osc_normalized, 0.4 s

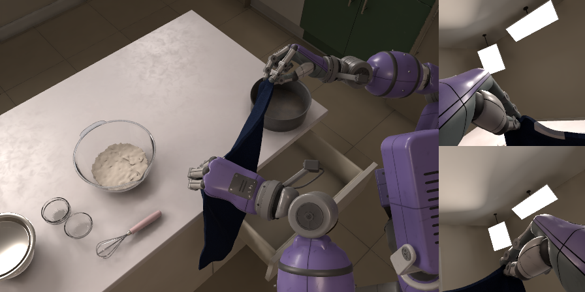R 425 -354 1366, 79 59 -20, 54 -49 69, 0, tips 14 40 125, 26 46 124, 5 51 126, -10 43 55. L 561 -80 1392, 55 -43 -72, -77 7 -64, 0, tips 13 -40 125, 20 -49 125, 3 -50 126, -12 -47 122. Camera 510 310 2047, 3 -57 -82, -100 -5 0

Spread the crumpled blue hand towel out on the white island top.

[-0.155, -0.136, 0.063, -0.379, 0.230, -0.195, 1.00, 0.000, 0.000, 0.000, 0.000, 0.000, 0.000, 0.000, 0.000, 0.000, 0.000, 0.000, 0.000, -0.050, -0.120, -0.006, -0.066, -0.011, -0.258, 0.99, 0.000, 0.000, 0.000, 0.000, 0.000, 0.000, 0.000, 0.000, 0.000, 0.000, 0.000, 0.000]
